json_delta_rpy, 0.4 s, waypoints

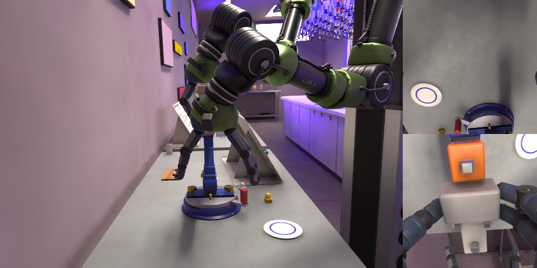R 566 140 321, -2 1 -100, -97 26 2, 46, tips 0 -31 145, 12 32 146, -12 32 146. L 602 321 233, 0 0 -100, 86 -50 0, 126, tips 0 75 145, 12 -74 147, -12 -74 147. Base. Camera 762 854 415, -24 -95 -18, -97 25 -4

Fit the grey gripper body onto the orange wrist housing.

{"right": {"position": {"x": 0.3, "y": -0.7, "z": -6.9}, "rotation": {"roll": 0.0, "pitch": -0.1, "yaw": 0.0}, "grip": 0.25, "thumb": {"thumb_x": 0.0, "thumb_y": 26.5, "thumb_z": -8.3}, "index": {"index_x": 0.0, "index_y": -24.5, "index_z": -7.0}, "middle": {"middle_x": 0.0, "middle_y": -25.6, "middle_z": -7.8}}, "left": {"rotation": {"roll": 0.1, "pitch": 0.0, "yaw": 0.0}}}
